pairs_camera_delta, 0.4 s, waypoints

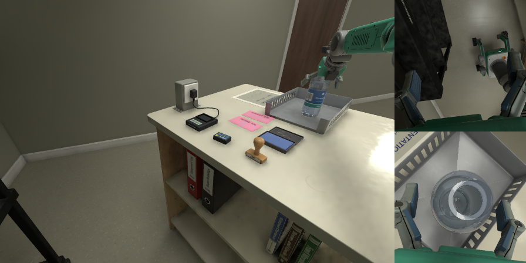R 515 -196 764, 19 39 90, 95 14 -26, 108. L -487 -38 302, 0 87 50, 94 -18 31, 116. Base. Head -21 30. Camera 358, 0 -86 -50

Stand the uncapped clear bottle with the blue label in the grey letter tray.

R: position x=-13 y=-1 z=-46 | L: position x=+0 y=+0 z=+0 | base forward=+0 left=+0 turn_left=+0.0 | head pan=+0.1 tilt=+0.0
